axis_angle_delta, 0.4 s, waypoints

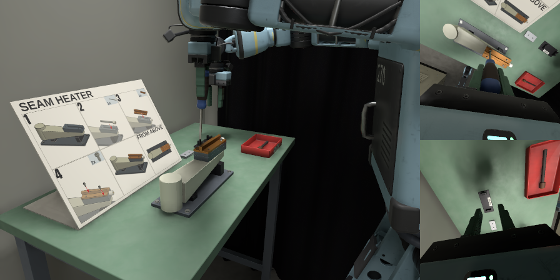R 578 -337 1010, 0 0 -100, -99 11 0, 36. L 494 -9 1114, 1 0 -100, 17 -99 0, 29. Base. Camera 206 681 1239, 34 -88 -33, -93 -36 1

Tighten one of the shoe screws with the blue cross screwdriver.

right position: 0.0 0.0 0.0
left position: 0.3 -0.4 0.0; rotation: -0.01 -0.01 1.00 51.5; gripper: 0.0
base: 0.0 0.0 0.0
